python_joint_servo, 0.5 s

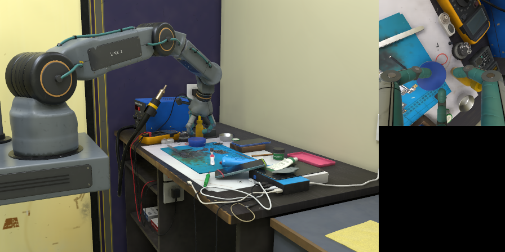R joints -28 70 48 9 64 -35, 652 416 63, -2 39 -92, 85 49 19, 48, tips 0 -31 136, 28 16 137, -29 17 138. Torso joints 505. Camera 5 -913 360, 41 89 -19, 91 -42 0
arm.servo_j([-0.488, 1.225, 0.837, 0.155, 1.111, -0.615])
arm.gripper.move(0.048)
arm.move_thumb(0.000, -0.031, 0.136)
arm.move_index(0.028, 0.016, 0.137)
arm.move_middle(-0.029, 0.017, 0.138)
torso.move(0.505)

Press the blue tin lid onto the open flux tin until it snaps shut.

arm.servo_j([-0.489, 1.245, 0.832, 0.161, 1.095, -0.615])
arm.gripper.move(0.041)
arm.move_thumb(0.000, -0.029, 0.133)
arm.move_index(0.025, 0.014, 0.133)
arm.move_middle(-0.024, 0.014, 0.133)
